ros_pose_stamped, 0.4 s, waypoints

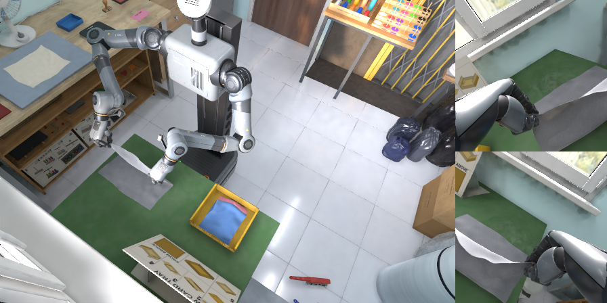R 543 -171 133, -5 16 -99, 100 6 -4, 0, tips 17 38 123, 24 49 124, 6 43 122, -14 43 57. L 541 128 135, -3 -17 -98, -100 4 3, 0, tips 16 -34 124, 24 -48 124, 6 -46 124, -14 -43 56. Base. Camera 894 627 1274, -48 -24 -84, -55 83 8
right_pose: {position: {x: 0.5430, y: -0.1708, z: 0.1332}, orientation: {x: -0.683, y: -0.726, z: -0.042, w: 0.073}}
right_gripper: {position: 0.0000}
right_thumb: {thumb_x: 0.0168, thumb_y: 0.0381, thumb_z: 0.1227}
right_index: {index_x: 0.0236, index_y: 0.0488, index_z: 0.1244}
right_middle: {middle_x: 0.0056, middle_y: 0.0429, middle_z: 0.1221}
right_ring: {ring_x: -0.0135, ring_y: 0.0425, ring_z: 0.0568}
left_pose: {position: {x: 0.5414, y: 0.1279, z: 0.1346}, orientation: {x: 0.691, y: -0.717, z: 0.050, w: 0.072}}
left_gripper: {position: 0.0000}
left_thumb: {thumb_x: 0.0164, thumb_y: -0.0345, thumb_z: 0.1238}
left_index: {index_x: 0.0235, index_y: -0.0476, index_z: 0.1239}
left_middle: {middle_x: 0.0056, middle_y: -0.0461, middle_z: 0.1238}
left_ring: {ring_x: -0.0136, ring_y: -0.0433, ring_z: 0.0562}
base: {forward: 0.0000, left: 0.0000, turn_left: 0.000}

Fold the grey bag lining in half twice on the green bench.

right_pose: {position: {x: 0.5554, y: -0.1721, z: 0.1138}, orientation: {x: -0.684, y: -0.723, z: -0.015, w: 0.098}}
right_thumb: {thumb_x: 0.0177, thumb_y: 0.0446, thumb_z: 0.1206}
right_index: {index_x: 0.0236, index_y: 0.0425, index_z: 0.1222}
right_middle: {middle_x: 0.0056, middle_y: 0.0435, middle_z: 0.1226}
right_ring: {ring_x: -0.0135, ring_y: 0.0426, ring_z: 0.0575}
left_pose: {position: {x: 0.5552, y: 0.1300, z: 0.1149}, orientation: {x: 0.693, y: -0.714, z: 0.023, w: 0.098}}
left_thumb: {thumb_x: 0.0176, thumb_y: -0.0452, thumb_z: 0.1204}
left_index: {index_x: 0.0227, index_y: -0.0424, index_z: 0.1216}
left_middle: {middle_x: 0.0056, middle_y: -0.0436, middle_z: 0.1218}
left_ring: {ring_x: -0.0135, ring_y: -0.0434, ring_z: 0.0561}
